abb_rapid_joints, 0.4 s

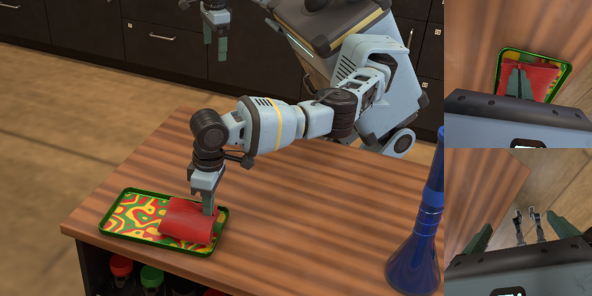R joints 151 7 -87 80 -62 101 -103, 459 20 205, 0 0 -100, 0 -100 0, 110. L joints -48 136 82 48 -87 93 147, 643 483 40, 3 4 -100, 59 80 5, 3. Torso joints 343. Camera 965 1403 891, -29 -76 -57, -94 35 1
T_ROB_R: MoveAbsJ [151.2,7.4,-87.0,80.4,-61.7,100.9,-103.4], vmax, fine, tool0;
T_ROB_R: g_MoveTo 110.0;
T_ROB_L: MoveAbsJ [-47.7,135.8,81.9,48.0,-86.5,93.5,147.0], vmax, fine, tool0;
T_ROB_L: g_MoveTo 3.0;
Set_torso [342.9];

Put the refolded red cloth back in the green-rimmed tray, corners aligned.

T_ROB_R: MoveAbsJ [151.2,7.3,-87.0,80.3,-61.7,100.9,-103.4], vmax, fine, tool0;
T_ROB_L: MoveAbsJ [-45.5,131.1,79.8,62.4,-91.4,89.8,156.4], vmax, fine, tool0;
T_ROB_L: g_MoveTo 0.4;
